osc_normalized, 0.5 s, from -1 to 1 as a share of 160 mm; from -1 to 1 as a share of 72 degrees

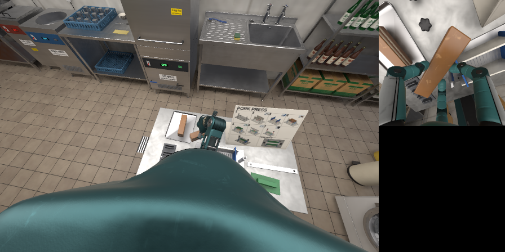R 440 -20 160, 1 0 -100, -85 -53 -1, 42, tips 0 -38 152, 22 13 150, -21 12 151. Base. Camera 95 11 866, 47 8 -88, 17 -99 0

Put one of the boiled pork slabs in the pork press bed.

[-0.162, -0.365, -0.010, 0.001, 0.000, -0.182, 0.64, 0.000, 0.000, 0.000, 0.000, 0.000, 0.000, 0.000, 0.000, 0.000, 0.000, 0.000, 0.000]
